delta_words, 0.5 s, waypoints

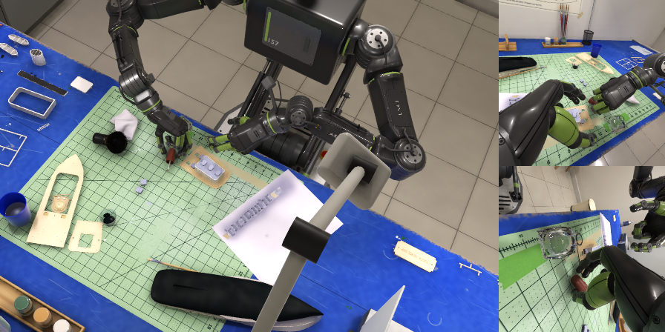R -103 1330 813, -5 86 -50, 99 0 -11, 29, tips 15 25 124, 23 70 125, 6 69 125, -10 40 66, -21 39 60. L 30 1222 813, -57 68 45, 62 0 78, 66, tips 15 -6 125, 24 -87 126, 6 -87 125, -10 -40 66, -21 -39 60. Camera 2110, 7 86 50, 100 -8 0

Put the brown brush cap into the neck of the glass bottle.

R left 1 down 2 near 1 tipaway 0 close 29t502521495i499488498m500489497r500500495l502500495 L right 0 open 1t500500500i500500500m500500500r500500500l501500500
